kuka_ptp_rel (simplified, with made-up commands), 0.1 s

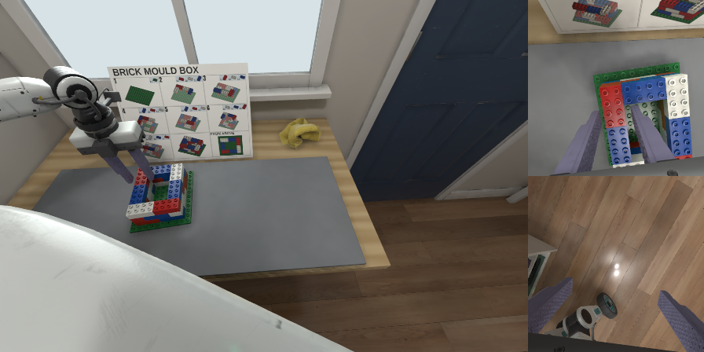R joints 88 108 -91 120 -91 87 -123, 271 -500 121, 0 0 -100, -71 -71 0, 128. L joints 61 94 -72 110 -92 79 48, 342 488 86, 0 0 -100, 53 -85 0, 45. Torso joints 348. Base. Head 22 51. Camera 141 29 531, 58 24 -78, 38 -93 0

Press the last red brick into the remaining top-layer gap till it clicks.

L: PTP_REL {A1 0.46, A2 -0.35, A3 0.79, A4 -0.89, A5 0.34, A6 1.22, A7 -0.59}
